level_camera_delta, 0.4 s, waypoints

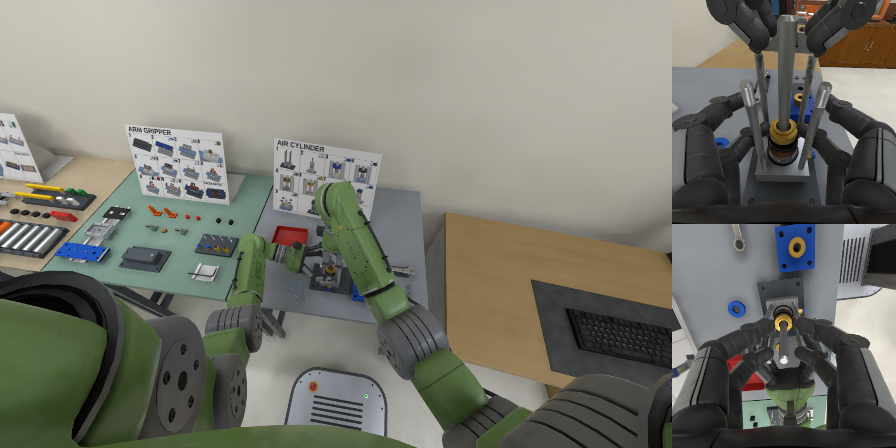R 1 656 354, 0 100 -1, -23 -1 -97, 22, tips 18 -19 147, 18 19 146, -18 19 147, -18 -20 147. L -18 736 359, 96 26 -14, -14 0 -99, 74, tips 18 45 147, 18 -45 147, -18 -22 147, -18 22 147. Base. Camera 839, 0 81 59, 100 0 0

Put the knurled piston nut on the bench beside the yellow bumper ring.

R497500514500410500499t500500500i500500500m500500500r500499500 L500500500500500500501t500500500i500500500m500507498r500492498 B500500500
